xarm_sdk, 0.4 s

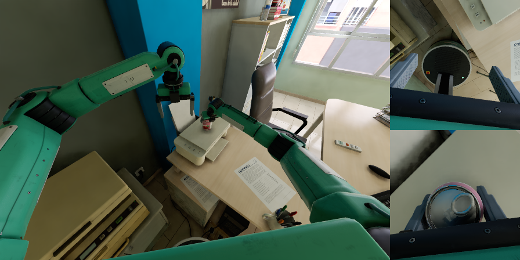R 823 -184 208, 49 10 -87, 19 -98 -1, 65. L 577 5 466, 0 0 -100, 0 -100 0, 110. Camera 139 -12 786, 72 -9 -69, -13 -99 0
right.set_servo_cartesian([822.6, -183.8, 208.4, -179.4, -30.1, 10.5])
right.set_gripper_position(506)
left.set_servo_cartesian([577.3, 4.9, 465.6, -179.9, 0.1, 0.0])
left.set_gripper_position(850)

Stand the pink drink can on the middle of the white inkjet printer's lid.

right.set_servo_cartesian([822.9, -183.9, 206.1, -179.5, -30.0, 10.5])
right.set_gripper_position(815)
left.set_servo_cartesian([577.8, 5.2, 465.3, -179.9, 0.1, 0.0])
